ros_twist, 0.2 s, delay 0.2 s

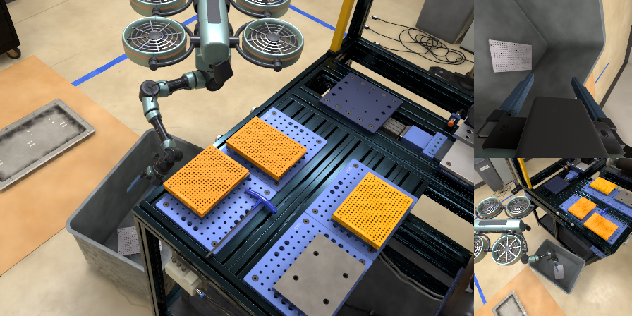R 512 -321 382, 21 -62 -76, 8 -76 64, 79. Camera 1616 -113 1966, -63 11 -77, 8 99 7

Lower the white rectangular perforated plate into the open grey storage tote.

twist: {linear: {x: 0.000, y: 0.000, z: 0.000}, angular: {x: 0.00, y: 0.00, z: 0.00}}
gripper: {position: 0.079}
